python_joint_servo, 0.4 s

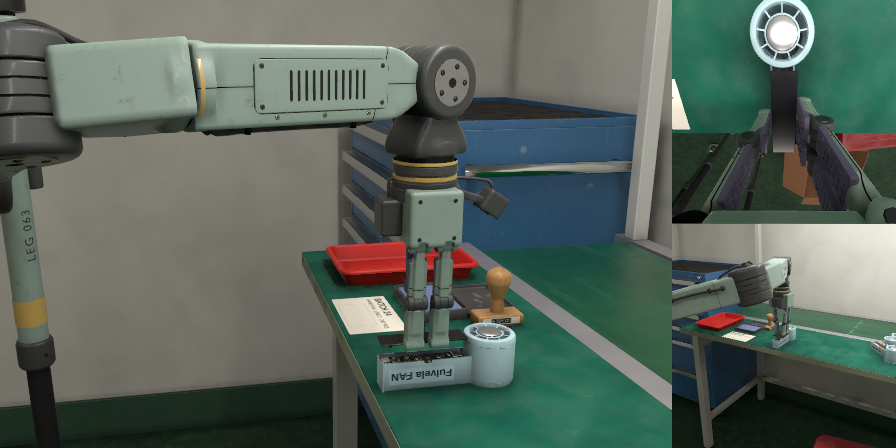R joints 26 105 -90 93 -75 89 22, 724 199 818, 0 0 -100, 70 -71 0, 24. Torso joints 543. Camera 1022 -392 1088, -55 80 -24, 83 56 0
arm.servo_j([0.453, 1.840, -1.563, 1.626, -1.301, 1.560, 0.393])
arm.gripper.move(0.024)
torso.move(0.543)

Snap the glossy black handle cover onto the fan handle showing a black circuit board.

arm.servo_j([0.450, 1.822, -1.583, 1.639, -1.321, 1.538, 0.403])
arm.gripper.move(0.019)
